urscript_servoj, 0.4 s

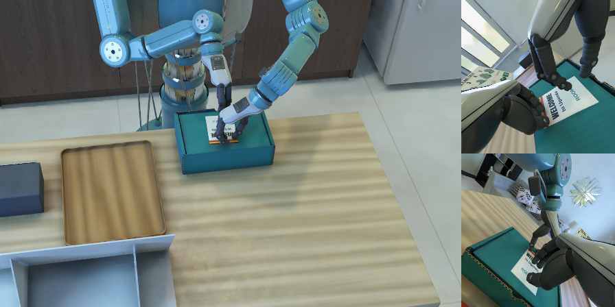R joints 33 1 -59 112 160 98 -125, 449 21 921, 23 0 -97, 97 -2 23, 20, tips 15 30 124, 21 64 126, 4 65 126. L joints 60 13 -50 66 75 -71 -49, 545 22 892, 0 -5 -100, -12 99 -5, 11, tips 18 -35 124, 21 -60 125, 4 -60 125. Torso joints 324. Base. Camera 1799 -344 2222, -66 19 -73, 23 97 5
servoj([0.5762, 0.0249, -1.0218, 1.9518, 2.7915, 1.7082, -2.1896]) # right
rq_move(203) # right
set_thumb([0.015, 0.030, 0.124]) # right
set_index([0.021, 0.064, 0.126]) # right
set_middle([0.004, 0.065, 0.126]) # right
servoj([1.0507, 0.2285, -0.8764, 1.1507, 1.3126, -1.2383, -0.8634]) # left
rq_move(227) # left
set_thumb([0.018, -0.035, 0.124]) # left
set_index([0.021, -0.060, 0.125]) # left
set_middle([0.004, -0.060, 0.125]) # left
set_torso([0.324])
set_base([0.000, 0.000, 0.0000])

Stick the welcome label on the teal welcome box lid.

servoj([0.5797, 0.0219, -1.0189, 1.9476, 2.7952, 1.7107, -2.1929]) # right
rq_move(201) # right
set_thumb([0.014, 0.029, 0.124]) # right
servoj([1.0448, 0.2270, -0.8772, 1.1398, 1.3117, -1.2311, -0.8761]) # left
rq_move(217) # left
set_thumb([0.012, -0.031, 0.125]) # left
set_index([0.021, -0.061, 0.125]) # left
set_base([0.000, 0.000, 0.0002])
